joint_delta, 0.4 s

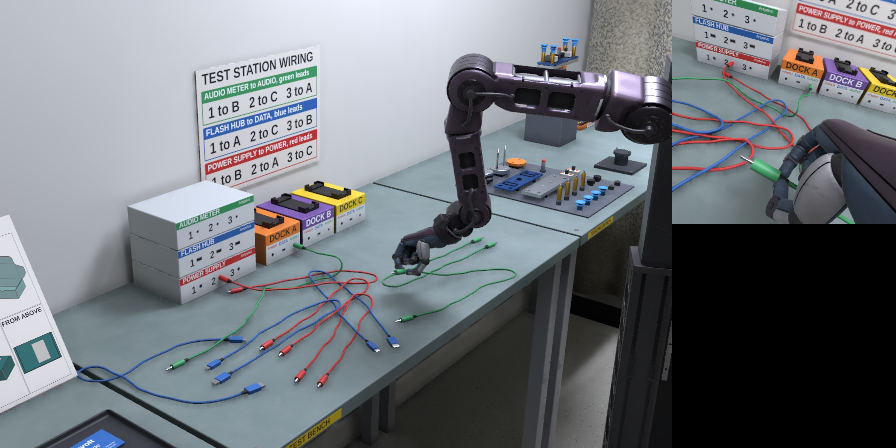R joints -26 103 -75 112 -4 -55 -124, 62 -587 907, 37 -26 -89, -57 -82 0, 0, tips 15 30 90, 16 45 91, 6 37 54, -8 36 48, -18 34 44. Torso joints 771. Base. Camera 1629 -347 1642, -90 -22 -37, -24 97 1

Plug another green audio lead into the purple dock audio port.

R501498503493503507496500t500504498i501497498m500500500r500500501l500500501 B511488479
